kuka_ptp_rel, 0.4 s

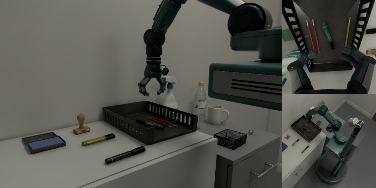R joints 22 -34 46 100 3 34 -79, 531 25 940, 0 3 -100, 4 100 3, 50, tips 0 -33 110, 10 32 110, -10 32 111. Torso joints 780. Camera -160 617 1119, 78 -60 -19, -61 -79 0

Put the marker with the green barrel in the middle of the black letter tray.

END
